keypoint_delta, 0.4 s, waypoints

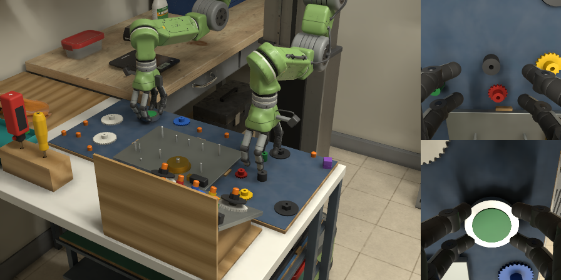R -194 759 1475, 0 100 0, 53 0 85, 39, tips 19 -26 146, 18 29 146, -18 28 146, -18 -26 146. L 123 713 1143, -1 100 0, -53 0 -85, 62, tips 18 39 146, 18 -39 146, -18 -39 146, -18 39 146. Base. Camera 793, 0 50 86, 100 1 0

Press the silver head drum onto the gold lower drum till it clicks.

R500465499509500511494500487t499527489i500461483m500461483r500537483 L500500500497500496502500504t500500500i500499500m500499500r500500500 B500500500
